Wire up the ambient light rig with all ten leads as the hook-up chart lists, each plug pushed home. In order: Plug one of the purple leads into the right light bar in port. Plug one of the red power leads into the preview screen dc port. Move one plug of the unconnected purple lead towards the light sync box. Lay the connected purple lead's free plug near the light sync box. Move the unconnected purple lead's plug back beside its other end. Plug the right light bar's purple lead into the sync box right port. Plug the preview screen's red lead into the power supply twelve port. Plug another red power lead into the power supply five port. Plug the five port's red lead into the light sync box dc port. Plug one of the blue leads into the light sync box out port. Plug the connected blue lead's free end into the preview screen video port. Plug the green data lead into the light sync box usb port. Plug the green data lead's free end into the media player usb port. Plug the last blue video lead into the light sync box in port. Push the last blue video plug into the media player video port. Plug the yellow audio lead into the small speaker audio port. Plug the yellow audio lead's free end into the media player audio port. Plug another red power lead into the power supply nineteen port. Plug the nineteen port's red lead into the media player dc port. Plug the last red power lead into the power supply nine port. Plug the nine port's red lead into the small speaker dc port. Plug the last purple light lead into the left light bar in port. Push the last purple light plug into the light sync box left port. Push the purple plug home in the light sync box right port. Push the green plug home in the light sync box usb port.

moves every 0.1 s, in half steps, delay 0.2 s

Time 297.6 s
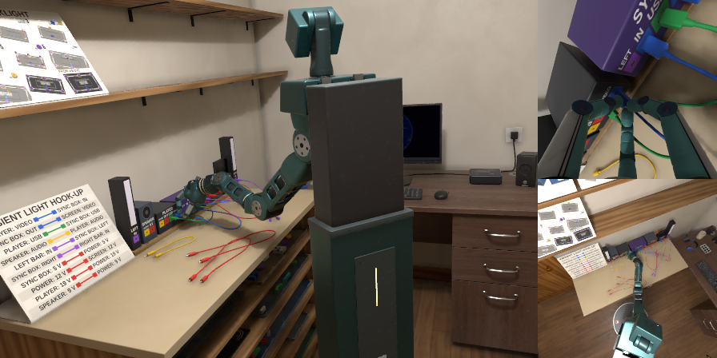C514 R404632678442578524573563472007t500482653i508504648m492505648e491608608

R519464411517460502500i498499499
R511476388517446499500
R499492383515440495500m503498499
R488504383511434494500i498499499m506496498
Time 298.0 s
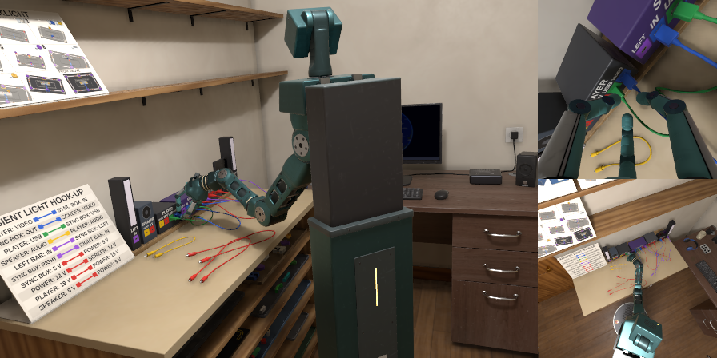C514 R407627668439576520576564487030t500480653i520512654m477513655e494614604

R485512386505432494500
R483518386501430493500m504498498
R480524389494430492500
R478530409481440488500
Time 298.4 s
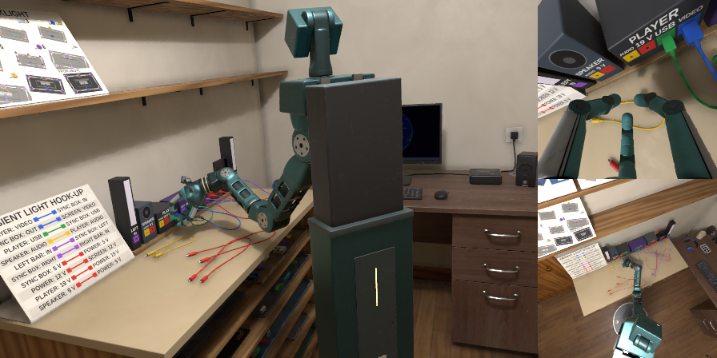C514 R405627642437578498574561528025t500480653i517510653m481511654e495616601

R477534433474452484500
R487522464481472488500
R498506487
hold
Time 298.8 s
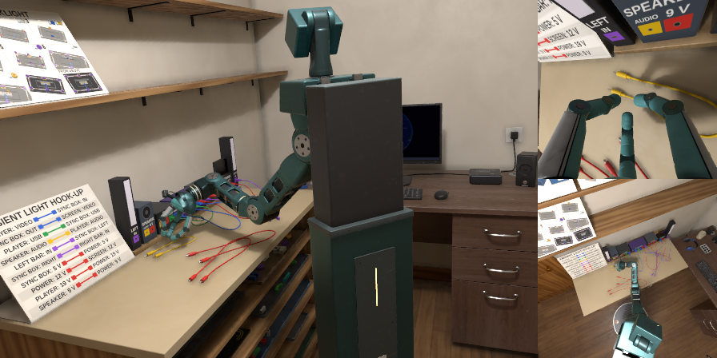C514 R401633621452580465561560552023t500480653i517510653m483510652e486608604

hold
hold
hold
R499502501
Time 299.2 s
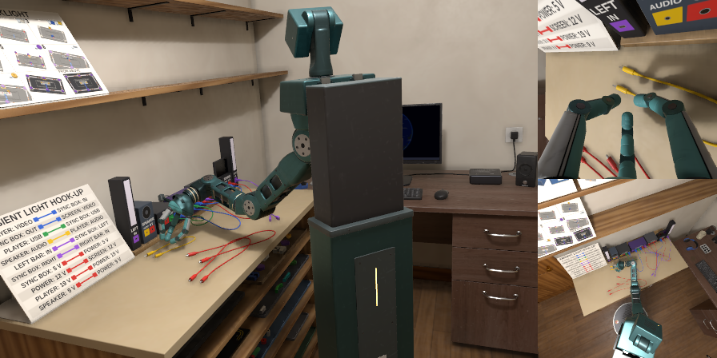C514 R401634619455580460560560553023t500480653i517510653m483510652e484606605

hold
hold
R482516484500498500500
R466532469
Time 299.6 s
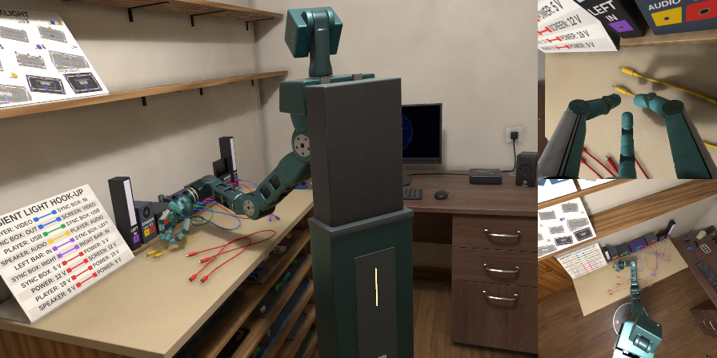C514 R401634620455580460560560553023t500480653i517510653m483510652e484606605

R468540470500496500500
R480538484
R493526493
R499514499
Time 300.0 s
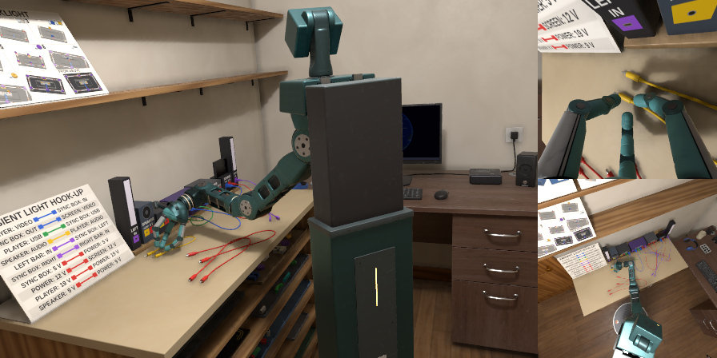C514 R396640615456580459559560554023t500480653i517510653m483510652e481605603

hold
R501508499501500499500
Ri501501501
hold
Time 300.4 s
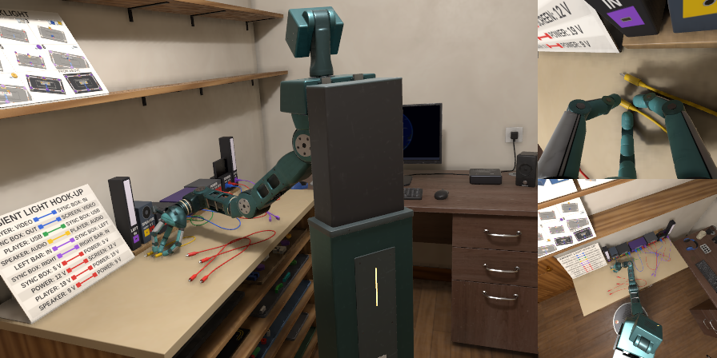C514 R395643614455579459558561554022t500480653i516509652m484510652e480604603

Ri492496501m508496501
Ri485491492m513492494
Ri487492492m511493494
Ri491495493m508495495
